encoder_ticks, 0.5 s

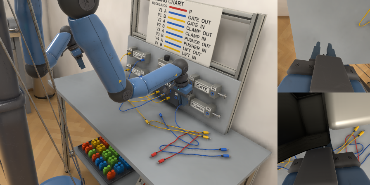R joints 2 19 84 1 -83 -3, 627 -236 102, 34 0 -94, 0 -100 1, 11. L joints 38 -8 122 15 -100 -45, 386 380 128, 34 -7 -94, -19 -98 0, 25. Torso joints 763. Base. Camera -245 -858 702, 59 65 -48, 77 -64 8
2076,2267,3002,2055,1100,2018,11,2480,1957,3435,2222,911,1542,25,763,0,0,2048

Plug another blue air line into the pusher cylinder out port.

2074,2294,2959,2054,1115,2019,0,2477,1959,3432,2221,912,1544,25,763,0,0,2048
